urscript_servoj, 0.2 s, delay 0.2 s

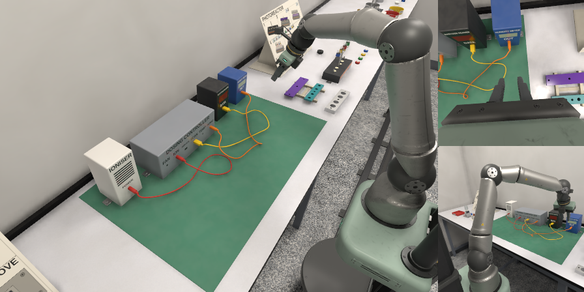R joints -21 20 -56 99 36 53 -49, 561 -188 976, 40 1 -91, 0 -100 0, 28. Torso joints 367. Base. Camera 177 762 1525, 42 -61 -68, -82 -57 0
servoj([-0.3605, 0.3520, -0.9705, 1.7228, 0.6368, 0.9308, -0.8466])
rq_move(191)
set_torso([0.367])
set_base([0.000, 0.000, 0.0000])

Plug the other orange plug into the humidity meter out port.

halt
